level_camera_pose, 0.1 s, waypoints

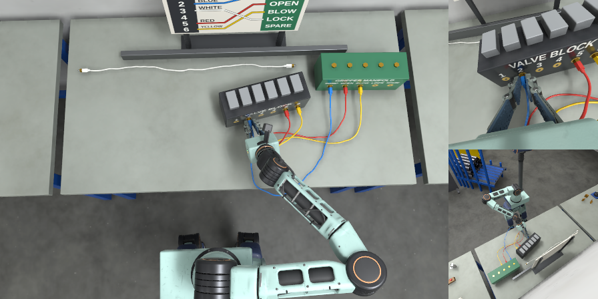R 91 1285 356, -18 70 69, 97 0 24, 14. Base. Camera 1352, 0 98 20, 100 0 0
R523821339482570569597500524014 B500500500

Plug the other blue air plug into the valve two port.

R523821339482569570597500525000
